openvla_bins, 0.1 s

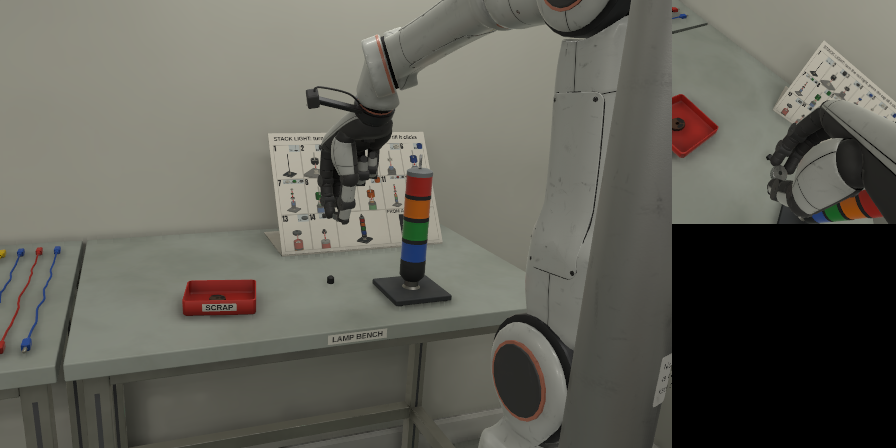R 8 -25 1055, -4 96 27, -31 -27 91, 17, tips 22 48 176, 34 86 178, 9 86 177, -14 61 80, -31 60 72. Camera 461, 4 -96 -28

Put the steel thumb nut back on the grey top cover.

135 120 129 128 115 123 3 128 128 128 128 128 128 128 128 128 128 128 128 128 128 128
